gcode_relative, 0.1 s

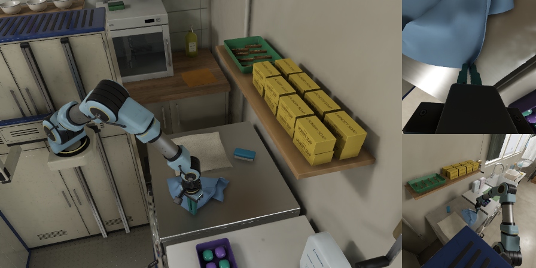R 594 -423 14, -1 2 -100, 61 -79 -2, 7. Camera 498 -1153 1023, 15 75 -64, 97 -22 -4

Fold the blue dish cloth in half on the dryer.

G91 G1 X0.0 Y0.0 Z0.0 A0.0 B0.0 C0.0 S6.2
